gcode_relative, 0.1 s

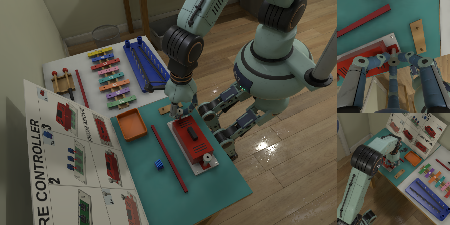R 412 180 871, 0 0 -100, -73 -69 0, 19, tips 0 -17 146, 15 9 146, -16 8 147. Camera 573 555 1420, -19 -56 -81, -94 33 -1

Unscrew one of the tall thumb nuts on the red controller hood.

G91 G1 X0.5 Y0.2 Z0.2 A0.0 B0.0 C7.4 S4.1
